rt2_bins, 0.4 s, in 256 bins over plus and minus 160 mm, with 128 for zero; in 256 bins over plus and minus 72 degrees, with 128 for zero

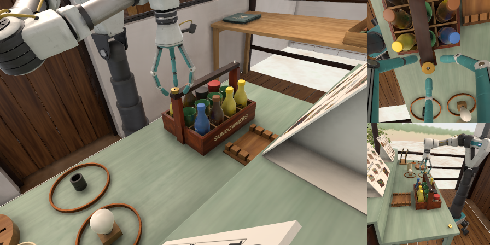R 463 -207 230, 0 1 -100, 52 -86 0, 53, tips 0 -33 199, 28 17 199, -29 17 200. Base. Camera 819 -732 566, -44 67 -60, 87 48 -9

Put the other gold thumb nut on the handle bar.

0 128 129 133 128 128 128 179 128 128 128 128 128 128 128 128 128 128 128 128
